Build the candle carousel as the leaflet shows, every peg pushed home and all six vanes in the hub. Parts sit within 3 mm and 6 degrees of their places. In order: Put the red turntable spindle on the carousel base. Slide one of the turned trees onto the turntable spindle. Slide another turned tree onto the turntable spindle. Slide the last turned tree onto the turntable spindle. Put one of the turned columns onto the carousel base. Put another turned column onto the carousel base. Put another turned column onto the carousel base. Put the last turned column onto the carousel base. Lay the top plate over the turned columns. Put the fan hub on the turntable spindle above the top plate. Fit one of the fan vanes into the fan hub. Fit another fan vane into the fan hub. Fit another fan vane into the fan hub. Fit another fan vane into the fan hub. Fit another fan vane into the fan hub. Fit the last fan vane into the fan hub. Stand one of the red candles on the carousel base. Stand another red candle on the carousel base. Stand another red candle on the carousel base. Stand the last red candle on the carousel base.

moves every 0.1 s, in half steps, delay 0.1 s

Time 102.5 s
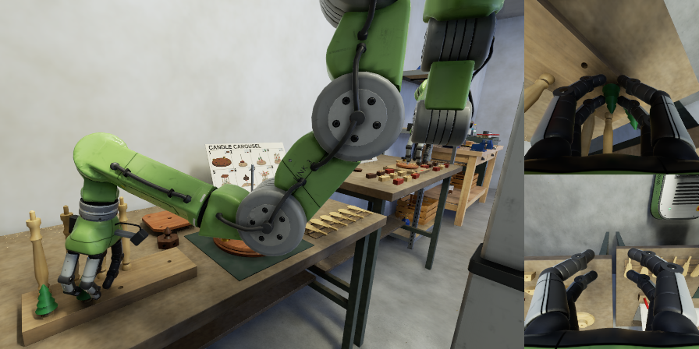C513 R654536501500600500426500433046t518469647i518531646m482531646r482469646e620498437 L421585359483599501494500400015t518515647i518484647m482484647r482516647e505537339

hold
L501490498m500502500
L501480498r500498500
L501472498
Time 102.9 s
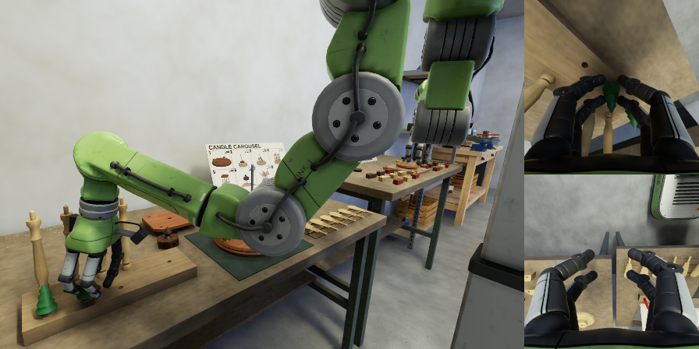C513 R654536501500600500426500433046t518469647i518531646m482531646r482469646e620498437 L421584359483599501494500400015t518515647i518484647m482484647r482516647e505537339

L499470497m500502499
L498472499r500498499
L499480497
L501490498m500502499
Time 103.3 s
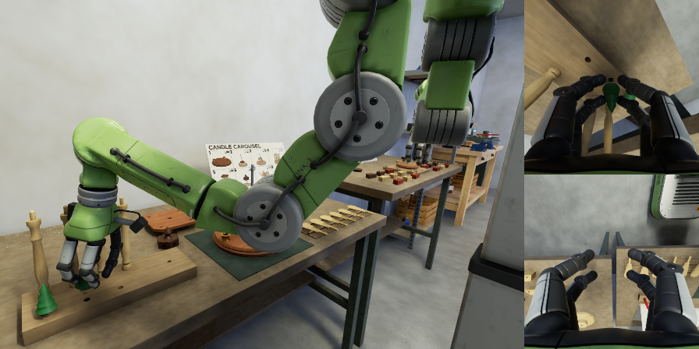C513 R654536501500600500426500433046t518469647i518531646m482531646r482469646e620498437 L421578359483598501494500400015t518515647i518484647m482484647r482516647e504536339

hold
Lm500503499
Lr500498499
hold
